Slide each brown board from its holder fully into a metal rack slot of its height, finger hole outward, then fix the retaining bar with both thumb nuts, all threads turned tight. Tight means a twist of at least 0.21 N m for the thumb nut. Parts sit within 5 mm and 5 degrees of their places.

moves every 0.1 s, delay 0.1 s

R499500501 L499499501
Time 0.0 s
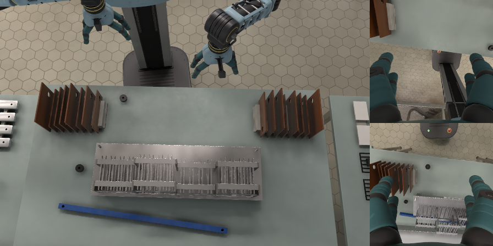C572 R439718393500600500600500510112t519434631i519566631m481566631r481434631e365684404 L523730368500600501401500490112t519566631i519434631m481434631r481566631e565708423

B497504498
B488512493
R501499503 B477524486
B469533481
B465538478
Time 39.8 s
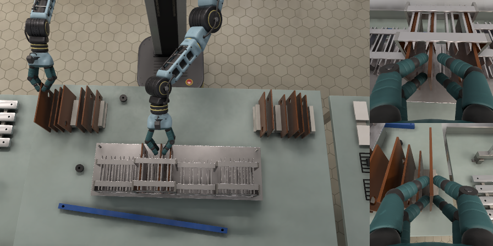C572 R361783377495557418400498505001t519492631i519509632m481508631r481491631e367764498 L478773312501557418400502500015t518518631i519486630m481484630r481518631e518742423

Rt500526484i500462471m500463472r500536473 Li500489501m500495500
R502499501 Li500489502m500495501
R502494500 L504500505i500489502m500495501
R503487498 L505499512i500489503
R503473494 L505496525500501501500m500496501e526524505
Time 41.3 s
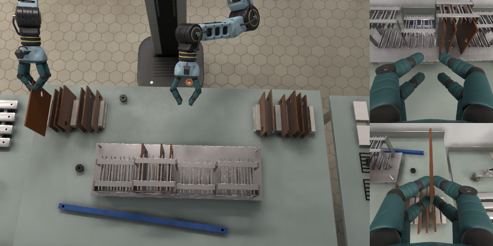C572 R378748362495558419400498505000t519493630i519508631m481507631r481493630e356748472 L504754356493557418400499508021t518519631i519481631m481481631r481518631e561762440

R586499495 L546472556501504499500e547493530
R588500495 L539477548501504499500
R588502494 L530482537
R587509494 L519487524
R585519495 L510492513
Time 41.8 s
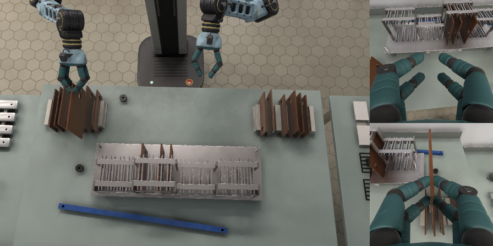C572 R412750359494558419400498506000t519494630i519508631m481507631r481493630e370757452 L518745374489557419401500513021t518519631i519481631m481481631r481518631e576759451

R582529496e551521469
R579535497e550519476
R578536498e551517480
R579534499t500523486i500462471e555514482
R579529498e557510482 L500500502
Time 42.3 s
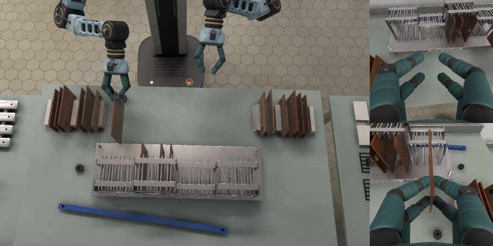C572 R445763357494557418400498506000t519494630i519508631m481507631r481493630e392765441 L519744375490558419401500512021t518519631i519481631m481481631r481518631e577759451

R576523497e558505483
R566515498e551500486
R550508499
R532504501
R516502501 L499499502
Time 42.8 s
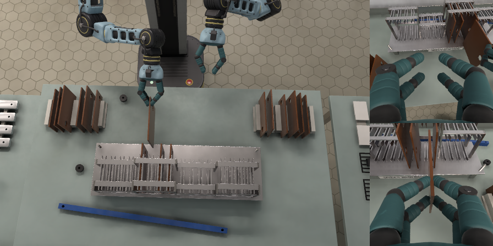C572 R471770356494557418400497506000t519493630i519508631m481507631r481493630e411765436 L520745375490558419401500512021t518519631i519481631m481481631r481518631e577759451

hold
hold
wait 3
R498499502 L498499501
R497499502 L497499501
hold
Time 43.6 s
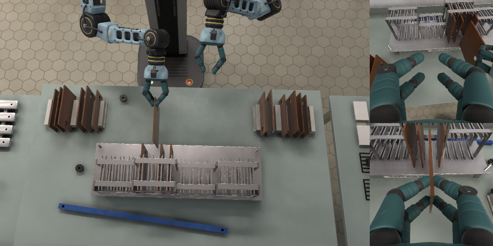C572 R472770356495557418400498505000t519493630i519508631m481507631r481493630e412765436 L520744375490558419401500513021t518519631i519481631m481481631r481518631e577759451

L498499502
hold
hold
R499503494500501501500
R499506486
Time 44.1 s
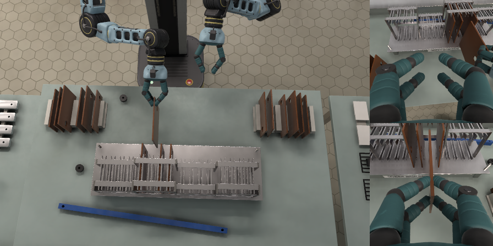C572 R472770356494557418400498505000t519493630i519508631m481507631r481493630e412765436 L519744375490558419401500513021t518519631i519481631m481481631r481518631e577759451

R499508478500501502500
R498507473
R497505471
R496504470499500501500e507488489 L499499501
R496503470e508486488
